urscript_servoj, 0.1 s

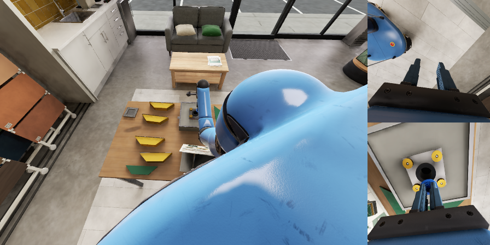R joints 40 23 85 0 -108 97, 455 -528 125, -1 0 -100, 68 -73 0, 12. L joints 88 -6 106 0 -99 -110, 91 532 33, 0 0 -100, 38 93 0, 40. Torso joints 758. Base. Camera 83 -46 854, 41 -36 -84, -66 -75 0
servoj([0.6935, 0.3985, 1.4835, -0.0045, -1.8853, 1.6938]) # right
rq_move(224) # right
servoj([1.5376, -0.1115, 1.8474, -0.0010, -1.7339, -1.9251]) # left
rq_move(146) # left
set_torso([0.758])
set_base([0.000, 0.000, 0.0000])

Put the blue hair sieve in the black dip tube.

servoj([0.6534, 0.3976, 1.4820, 0.0036, -1.8813, 1.6943]) # right
rq_move(255) # right
servoj([1.5391, -0.1121, 1.8487, -0.0002, -1.7346, -1.9265]) # left
set_base([0.000, 0.000, -0.0002])
